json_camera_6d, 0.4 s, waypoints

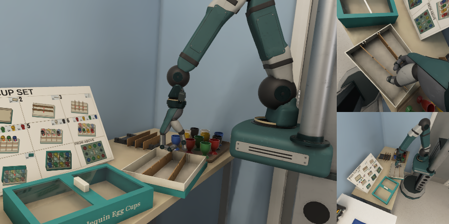R 47 119 886, 54 84 0, -81 52 27, 11, tips 16 43 123, 23 68 99, 5 71 104. Base. Camera 354, 6 -98 -16
{"arm": {"position": [0.047, 0.119, 0.886], "rotation": [-0.224, 0.146, -0.964, -0.814, 0.515, 0.267], "gripper": 0.011, "thumb": [0.016, 0.043, 0.123], "index": [0.023, 0.068, 0.099], "middle": [0.005, 0.071, 0.104]}, "base": [0.000, 0.000, 0.000]}

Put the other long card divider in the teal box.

{"arm": {"position": [0.048, 0.185, 0.892], "rotation": [-0.224, 0.146, -0.964, -0.814, 0.515, 0.267], "gripper": 0.012, "thumb": [0.016, 0.044, 0.123], "index": [0.023, 0.068, 0.099], "middle": [0.005, 0.071, 0.104]}, "base": [0.000, 0.000, 0.000]}
